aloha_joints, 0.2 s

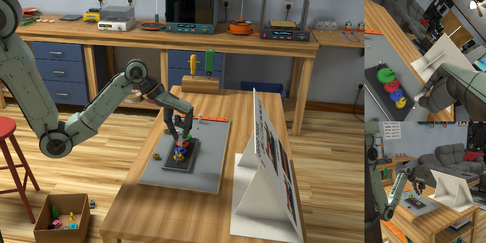R joints 17 8 127 -15 -95 2, 539 -188 138, -2 -17 -99, 87 -48 6, 1, tips 20 42 149, 22 71 150, 8 54 78, -13 51 69. Torso joints 671. Base. Camera -8 -1076 740, 47 75 -47, 85 -52 1
[0.297, 0.139, 2.210, -0.264, -1.664, 0.041, 0.01, 0.020, 0.042, 0.149, 0.022, 0.071, 0.150, 0.008, 0.054, 0.078, -0.013, 0.051, 0.069, 0.671, 0.000, 0.000, 0.000]

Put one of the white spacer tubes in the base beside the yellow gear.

[0.329, 0.108, 2.240, -0.248, -1.661, 0.017, 0.00, 0.020, 0.049, 0.147, 0.023, 0.064, 0.148, 0.008, 0.054, 0.078, -0.013, 0.051, 0.069, 0.671, 0.000, 0.000, 0.000]
